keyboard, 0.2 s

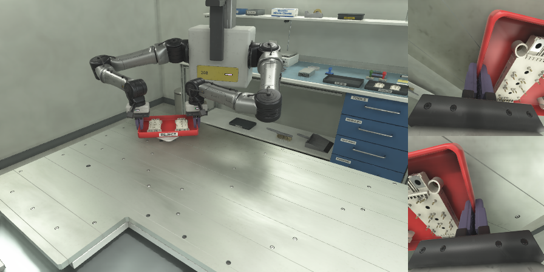R -290 537 1154, 0 100 0, -99 0 -10, 4. L -35 540 1177, 0 100 0, -99 0 -10, 4. Base. Camera 576, 0 46 89, 100 0 0

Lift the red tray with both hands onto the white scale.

R> x3 L> f1 x4
